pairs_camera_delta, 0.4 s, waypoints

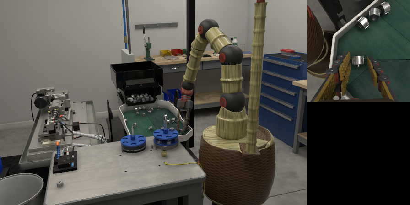R 175 160 1797, -16 98 -9, -89 -10 44, 38. Base. Camera 690, -4 -95 -31

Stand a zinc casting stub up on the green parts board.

position x=+1 y=+6 z=+2 rotation rx=+0.2 ry=+0.1 rz=+0.0 | base forward=+0 left=+0 turn_left=+0.0
